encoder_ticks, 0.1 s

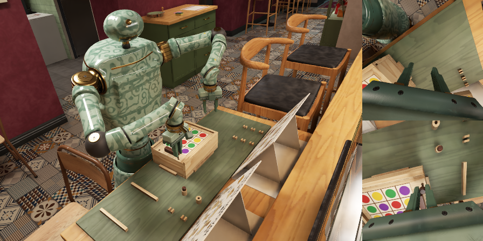R joints 78 34 -69 107 120 -128 -66, 473 -138 138, 0 0 -100, 0 -100 0, 15. L joints 119 53 -121 128 113 -83 52, 399 226 134, 0 0 -100, 71 71 0, 46. Torso joints 270. Base. Camera 1014 -724 813, -55 63 -55, 78 62 -7
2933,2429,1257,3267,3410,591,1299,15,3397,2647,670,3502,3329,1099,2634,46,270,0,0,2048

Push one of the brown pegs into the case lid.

2925,2430,1259,3266,3400,595,1293,0,3397,2647,670,3502,3329,1099,2634,46,270,0,0,2048
